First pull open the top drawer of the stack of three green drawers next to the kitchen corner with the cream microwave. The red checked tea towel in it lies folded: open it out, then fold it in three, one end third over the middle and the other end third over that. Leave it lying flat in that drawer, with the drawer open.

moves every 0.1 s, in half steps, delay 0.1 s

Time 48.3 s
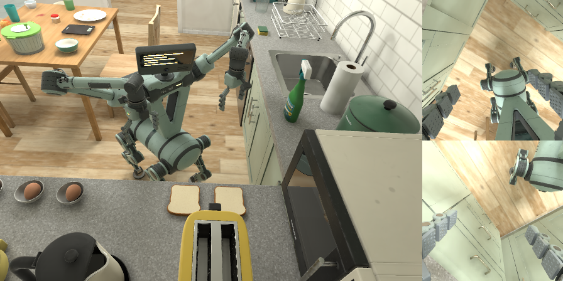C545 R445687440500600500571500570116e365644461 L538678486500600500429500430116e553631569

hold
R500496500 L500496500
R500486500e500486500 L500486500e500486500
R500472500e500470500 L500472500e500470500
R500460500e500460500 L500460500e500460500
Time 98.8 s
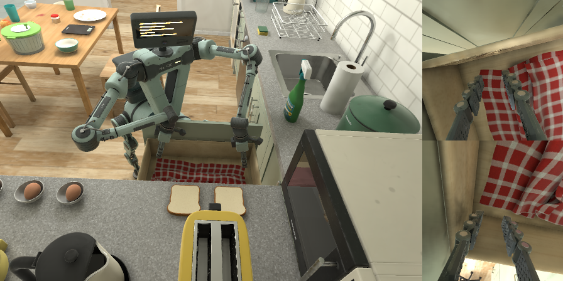C545 R456737461475597501499500400037e392680427 L558737452523597499493501400036e559641528

R522500416498500486500 L493502481499532506500
R522502414498500486500 L493504481501534506500
R520508414498500488500 L491504481501534506500
R517512421499500490500 L493502483501534506500
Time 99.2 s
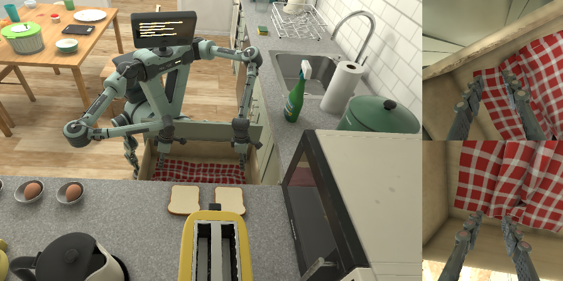C545 R461737443485599501499501400037e386677429 L556737448517598494468500405036e561644529

R512512442499500492500 L496502486501534504500
R507512463 L497506492501534504500
R503508481 L497506494500534502500
R501502496498500498500 L497506494500536500500e502504502
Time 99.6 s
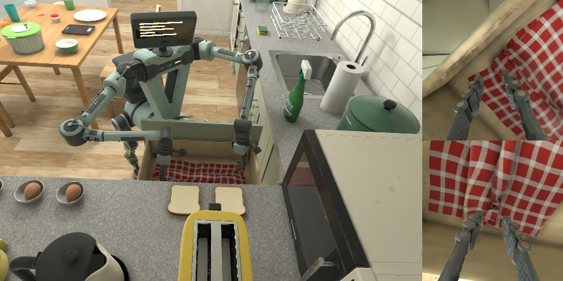C545 R463739432489599501499501400037e385676429 L555738446512599491447499415036e562647529

L497506496502536500500
L497504496502534502500
L499506496502536502500
L499506496502536500500
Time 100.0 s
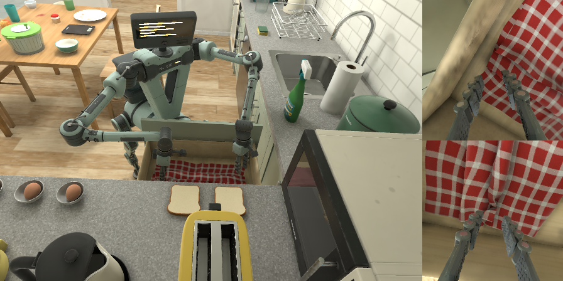C545 R463739431489599500499500400037e385677429 L555739445508599490424500435036e563649530

R500500500 L497504496502536500500
L497506496500534500500e502506502
L497506496500534500500
L497504496502536502500
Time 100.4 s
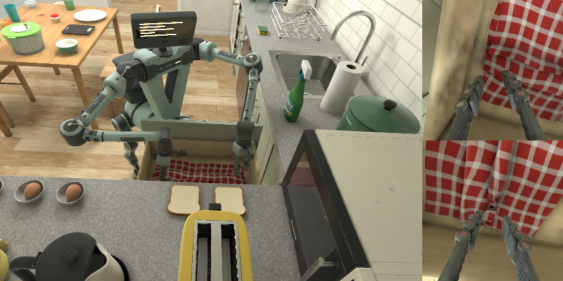C545 R463739431489599500499500400037e385677429 L554741444506599488409500458036e563651530

L499504496502536502500
L499506496502536500500
L497506496502534500500
L497504496500532500500e499508496
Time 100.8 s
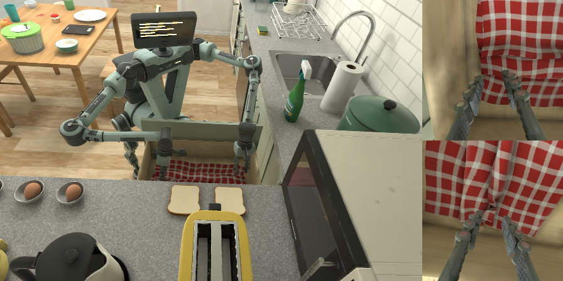C545 R463739431489599500499500400037e385677429 L554742443502599489402500481036e564654530

L498506498500526500500
L500504498500516500500
hold
L500498500500502500500
